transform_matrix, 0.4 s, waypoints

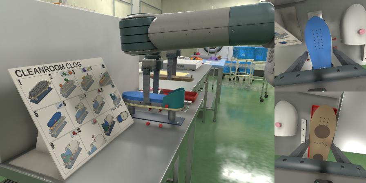R 574 -355 125, 0 0 -100, 0 -100 0, 93. L 563 31 96, 0 0 -100, 1 -100 0, 112. Base. Camera 255 911 339, 38 -89 -23, -92 -40 1
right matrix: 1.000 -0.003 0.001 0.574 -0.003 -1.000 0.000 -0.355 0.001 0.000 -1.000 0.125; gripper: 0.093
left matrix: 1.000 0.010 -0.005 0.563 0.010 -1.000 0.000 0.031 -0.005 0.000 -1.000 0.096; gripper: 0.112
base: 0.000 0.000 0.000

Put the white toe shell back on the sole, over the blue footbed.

right matrix: 1.000 -0.003 0.003 0.574 -0.003 -1.000 0.000 -0.355 0.003 0.000 -1.000 0.126; gripper: 0.083
left matrix: 0.994 -0.112 0.005 0.566 -0.112 -0.994 0.008 0.019 0.004 -0.008 -1.000 0.136; gripper: 0.128
